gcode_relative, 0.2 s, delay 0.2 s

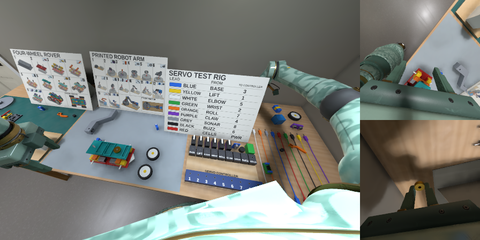R 545 -487 55, 12 27 -95, -92 40 0, 24. L 383 365 144, 0 0 -100, 100 4 0, 69. Base. Camera 134 -18 534, 60 -15 -78, -24 -97 0

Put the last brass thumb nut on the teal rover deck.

T1 G91 G1 X0.1 Y-1.0 Z53.7 A0.0 B0.0 C0.0 S16.4
